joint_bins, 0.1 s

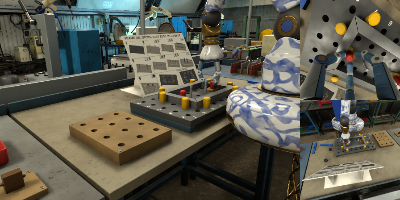R joints 56 23 -11 128 1 32 -113, 190 -323 80, -6 1 -100, 70 71 -4, 29, tips 0 -23 146, 20 11 146, -19 11 146. Torso joints 594. Base. Camera 432 638 298, 2 -96 -29, -100 -1 -2

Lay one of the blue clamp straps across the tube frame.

128 128 128 128 128 129 128 53 128 128 128 128 128 128 128 128 128 128 128 128 128
